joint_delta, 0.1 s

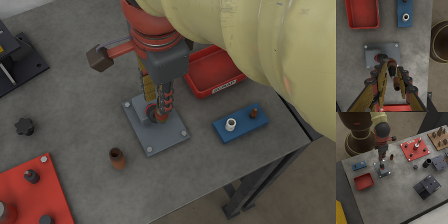R joints -16 24 24 77 0 54 88, 656 184 173, 0 0 -100, -95 -31 0, 22. Torso joints 255. Camera 366 206 714, 43 -5 -90, -14 -99 -1

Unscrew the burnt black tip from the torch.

R500500500500498500781500
